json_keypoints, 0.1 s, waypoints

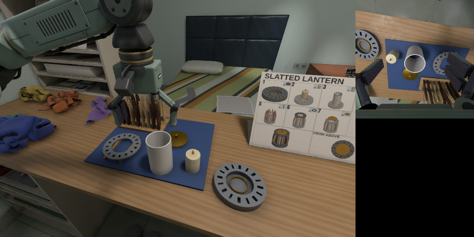R 547 -178 1030, 0 0 -100, 0 100 0, 120. Base. Camera 240 -313 1265, 81 15 -57, 17 -99 -2
{"arm": {"points": [547.2, -177.8, 1149.6, 547.2, -247.8, 1029.6, 547.2, -107.9, 1029.5]}, "base": [0.0, 0.0, 0.000]}

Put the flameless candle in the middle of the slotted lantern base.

{"arm": {"points": [545.7, -177.9, 1150.7, 545.7, -247.9, 1030.7, 545.8, -107.9, 1030.7]}, "base": [10.3, 0.0, -0.002]}
